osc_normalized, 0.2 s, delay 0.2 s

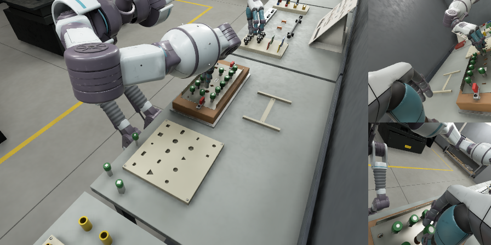R 507 60 979, -1 0 -100, -65 76 1, 14, tips 22 39 153, 33 72 155, 9 73 154. L 523 485 1029, 29 -29 -91, -64 65 -41, 50, tips 21 -23 154, 30 -93 154, 6 -93 154. Base. Camera 925 -699 1567, -41 57 -71, 82 58 0

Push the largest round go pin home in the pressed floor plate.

[0.004, 0.006, -0.024, 0.000, 0.000, 0.000, 0.99, 0.000, 0.000, 0.000, 0.000, 0.000, 0.000, 0.000, 0.000, 0.000, 0.000, 0.000, 0.000, 0.000, 0.000, 0.000, 0.17, 0.000, 0.000, 0.000, 0.000, 0.000, 0.000, 0.000, 0.000, 0.000, 0.000, 0.000, 0.000]
